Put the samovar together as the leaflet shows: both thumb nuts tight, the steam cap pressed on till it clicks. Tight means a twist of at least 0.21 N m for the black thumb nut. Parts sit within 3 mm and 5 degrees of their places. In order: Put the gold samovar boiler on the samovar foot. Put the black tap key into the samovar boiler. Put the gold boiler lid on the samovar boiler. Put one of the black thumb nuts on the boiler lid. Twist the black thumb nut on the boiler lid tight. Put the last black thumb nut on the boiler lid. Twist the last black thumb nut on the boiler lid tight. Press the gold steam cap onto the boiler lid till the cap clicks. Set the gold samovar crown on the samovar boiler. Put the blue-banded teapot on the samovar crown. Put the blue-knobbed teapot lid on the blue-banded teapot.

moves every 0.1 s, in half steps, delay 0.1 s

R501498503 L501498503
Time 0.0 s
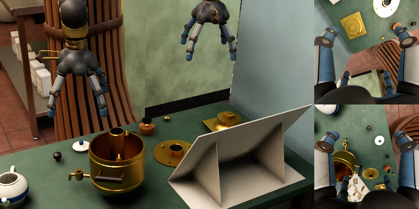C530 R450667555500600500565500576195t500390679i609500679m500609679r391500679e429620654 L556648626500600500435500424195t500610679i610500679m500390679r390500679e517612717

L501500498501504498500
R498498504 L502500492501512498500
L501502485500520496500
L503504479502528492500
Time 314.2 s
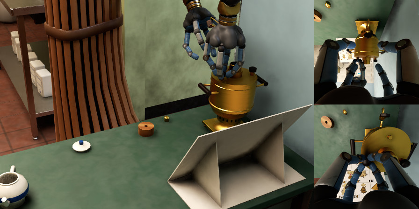C530 R568661602500600501594500465020t500481678i519498678m502521679r479501678e503585684 L561661655530568433544553573095t500557679i557500678m500443679r443500679e468614779

Ri466508476m492465476r532495477
hold
hold
R498494499
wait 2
Rt500512493i482504490m496481490r518497490
Rt500501500i499500500m500499500r501500500
Rt500499500i501500500m500501500r499500500
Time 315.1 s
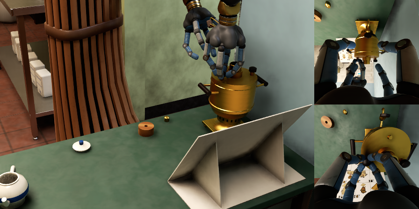C530 R568661602500600501594500466021t500481678i519498679m502521679r479501678e503585684 L561661655530568433544553573095t500557679i557500678m500443679r443500679e468614779

Rt500499499i501501499m500501499r499500499
R497498501500502500500t500499499i501501499m499501499r499500499
Rt500498499i502501499m499502499r498500499
R496498500t500494500i508501500m499506500r493499500
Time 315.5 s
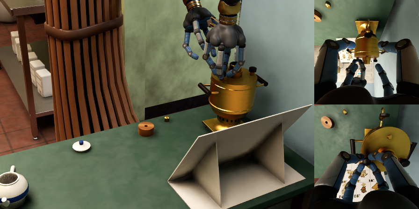C530 R568660602500600501594500465026t500478678i522498679m502523679r476501678e503585684 L561661655530568433544553573095t500557679i557500678m500443679r443500679e468614779

Ri507501500m499505500
Rt500496501m499504501r497499501
hold
Rm499501500
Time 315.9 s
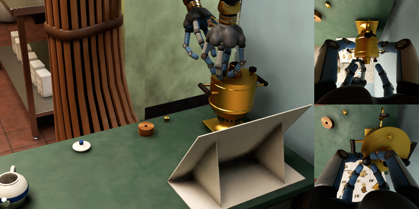C530 R568660602500600501593500464037t500472679i529499679m501529679r470500679e503585684 L561661655530568433544553573095t500557679i557500678m500443679r443500679e468614779

Ri500501500m499500500
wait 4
R498500499
hold
hold
hold
R497498501500474500500
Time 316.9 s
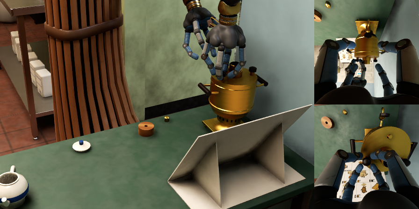C530 R568661602500600501593500464038t500471679i529500679m500529679r471500679e503585684 L561661655530568433544553573095t500557679i557500678m500443679r443500679e468614779

R497498501500450500500
R496500500501442498500e488516488
R496498500501446498500
R497498501500466500500
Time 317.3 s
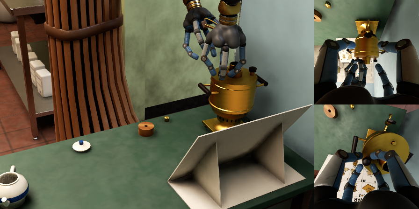C530 R568661602500600501600500494038t500471679i529500679m500529679r471500679e501588682 L561661655530568433544553573095t500557679i557500678m500443679r443500679e468614779

hold
hold
hold
Rt500505500i496500500m500495500r505500500
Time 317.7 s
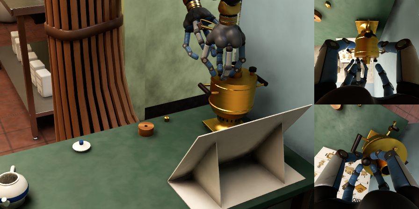C530 R568661602499600501600500509038t500471679i529500679m500529679r471500679e500589681 L561661655530568433544553573095t500557679i557500678m500443679r443500679e468614779

hold
Rt500505500i495500500m500494500r505500500
Rt500505500i495500500m500494500r505500500
Rt500505500i495500500m500494500r505500500
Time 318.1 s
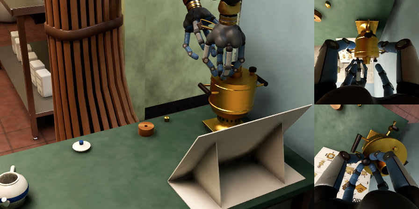C530 R568661602500600501600500509027t500477679i524500679m500523679r476500679e500589681 L561661655530568433544553573095t500557679i557500678m500443679r443500679e468614779

Rt500501499i495500500m500499499r500500499
Rt500500499i495500500r500500499
Rt500507497i494500497m500490496r509500496
Rt500516492i482500489m500477488r522500489
Rt500520489i476500484m500471483r529500484
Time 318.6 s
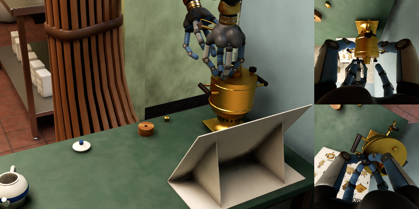C530 R568661602500600501600500509024t500479679i520500679m500522679r476500679e500589681 L561661655530568433544553573095t500557679i557500678m500443679r443500679e468614779

Rm500472484
Rm499473484r526500485
Rt500518490
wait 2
R496498500501510498500
R496498500501518498500
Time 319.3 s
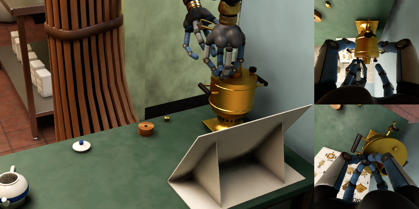C530 R568661602500600501600500508021t500480679i519500678m500521679r478500679e500589681 L561661655530568433544553573095t500557679i557500678m500443679r443500679e468614779

R497498501500522500500
R497498501500524500500t500520488i473501482m497470481r529498482
R497498501500524500500t500523486i470502479m496467478r532498479
R497498501500522500500t500525485i466503476m494464475r534497477
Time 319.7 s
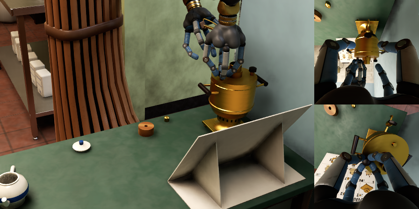C530 R568661602500600501600500491020t500480679i520498678m504520679r479502678e501588682 L561661655530568433544553573095t500557679i557500678m500443679r443500679e468614779

Ri466504476r534496477
R497498501500504500500m491464475r533494478
Ri466505476
hold
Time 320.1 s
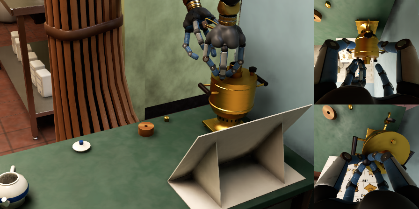C530 R568661602500600501599500484020t500481678i520498678m505520679r480503678e501588682 L561661655530568433544553573095t500557679i557500678m500443679r443500679e468614779

R498498504500504500500
R498498504500512500500i466506476m490464476r533493478e510488503
R497498501500520500500
R499498502500524500500i466507476m489464475r533492478
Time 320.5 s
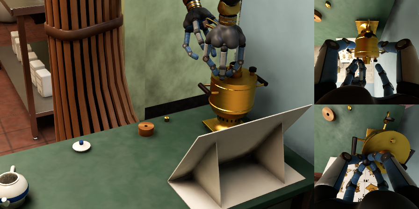C530 R568661602500600501598500479020t500481678i520498678m504520679r480503678e502587683 L561661655530568433544553573095t500557679i557500678m500443679r443500679e468614779

R499498502500524500500
R497498501500516500500
Ri466508475m488464475r533491477
hold
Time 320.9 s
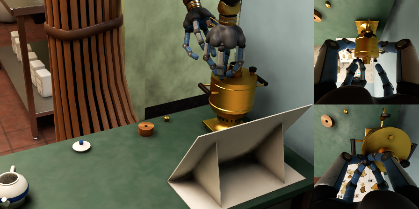C530 R568661602500600501594500467020t500481679i520498678m504520679r480503678e503586683 L561661655530568433544553573095t500557679i557500678m500443679r443500679e468613779

hold
R499498502500496500500
R500498500500490500500t501524485i466509476m487464475r533490477
R501498498500486500500
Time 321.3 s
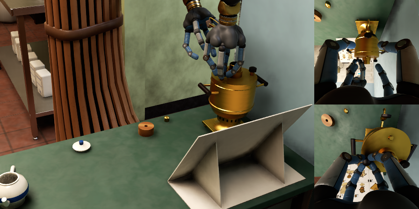C530 R568661602500600501595500470020t500481679i520499678m503520679r480502678e503586683 L561661655530568433544553573095t500557679i557500678m500443679r443500679e468613779

R501498498501486498500
R502500496501488498500
R502500496500488500500
R500500496
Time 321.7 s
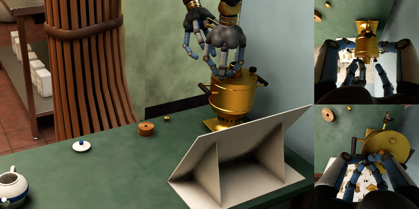C530 R568661602500600501598500481020t500481679i519500678m501520679r479500679e502587682 L561661655530568433544553573095t500557679i557500678m500443679r443500679e468614779

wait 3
R498500499
hold
R496500500
R495500502
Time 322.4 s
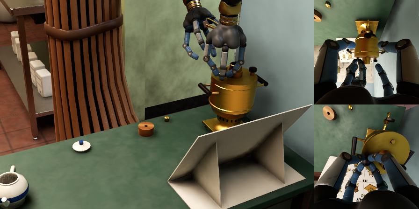C530 R568661602499600501599501483020t500480679i519500678m500520679r479499679e502587682 L561661655530568433544553573095t500557679i557500678m500443679r443500679e469614779

hold
R496500500501500498500
hold
R498500499500502500500
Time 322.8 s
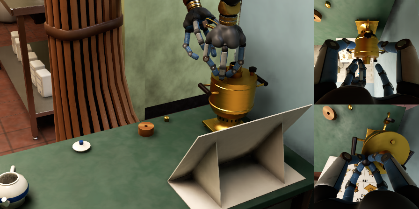C530 R568661602500600501599500484020t500481679i519501678m500520679r478500679e501588682 L561661655530568433544553573095t500557679i557500678m500443679r443500679e468614779

hold
hold
Rt501519489i475503483m497472483r527497484
Rt500507496i491502495m497490495r510498495
Rt500499500i501500500m499500500r499500500
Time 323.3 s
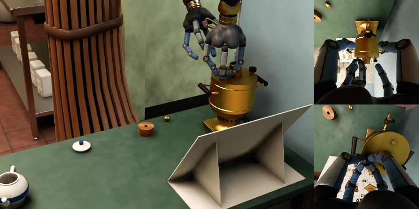C530 R568661602500600500599500484020t500481679i519500678m500520679r478500679e501587682 L561661655530568433544553573095t500557679i557500678m500443679r443500679e468614779

Rt500499500m499501500
R496500500t500499500i501501500m499502500r499500500
Rt500498499i501501499m499502499r498500499
Rt500494499i505501499m499505499r495500499
Rt500493500i508500500m499507499r493500500
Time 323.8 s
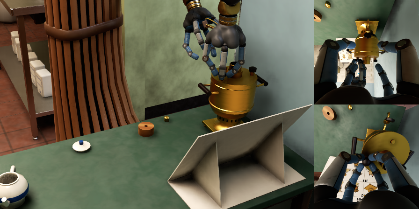C530 R568661602500600501599500483026t500478679i521500678m500524679r476500679e501587682 L561661655530568433544553573095t500557679i557500678m500443679r443500679e468614779

Rm500505500r496500501
Rt500498500i503500501r499500500
Rr501500500
hold
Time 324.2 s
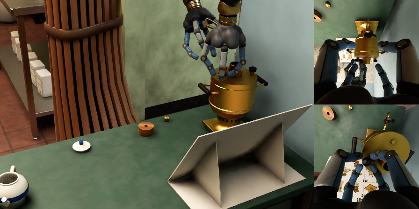C530 R568661602500600501598500483039t500471678i529500679m500529679r471500679e501587682 L561661655530568433544553573095t500557679i557500678m500443679r443500679e468613779

hold
R498482499
R498466499e513486504
R497460501
R497462501
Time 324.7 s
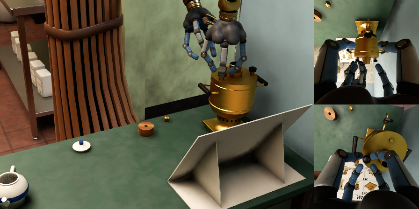C530 R568656602500600501598500483039t500471678i528500679m500529679r471500679e502586683 L561661655530568433544553573095t500557679i557500678m500443679r443500679e468614779

R496464498
R496466498
R496478498
R498492499
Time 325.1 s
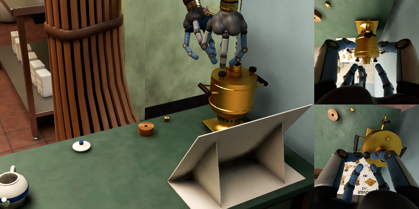C530 R568649602500600501598500483039t500471678i528500679m500529679r471500679e504585684 L561661655530568433544553573095t500557679i557500678m500443679r443500679e468614779

hold
hold
R505500507500504500500t500494500i507500500m500506500r494500500
R516500517500510500500t500488500i512500500m500512500r488500500
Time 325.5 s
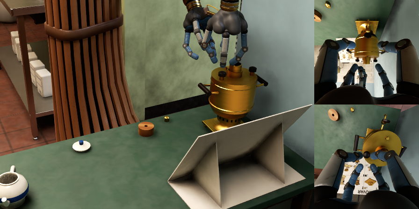C530 R568649602500600501598500482039t500471678i529500679m500529679r471500679e504584684 L561661655530568433544553573095t500557679i557500678m500443679r443500679e468614779

R528500525500514500500
R534500530500518500500e519476511
R536500531500520500500
R535498528498520499500
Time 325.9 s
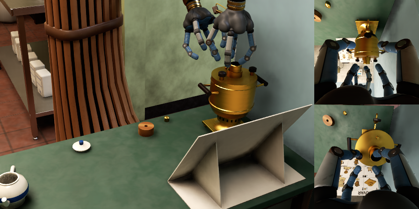C530 R575649607500600501596501471062t500459678i540500679m500541679r460500679e507581686 L561661655530568433544553573095t500557679i557500678m500443679r443500679e468614779

R526498524498516499500
R518498518500512500500
R507498508
R501498503
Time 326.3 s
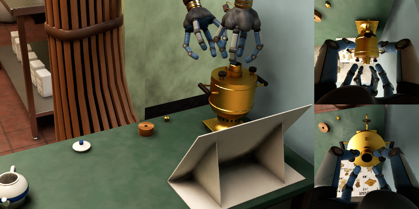C530 R581649612499600500592501460062t500459678i540500679m500541679r459500679e509578688 L561661655530568433544553573095t500557679i557500678m500443679r443500679e468614779

hold
hold
R494510499499500497500
R491520500
R491524500
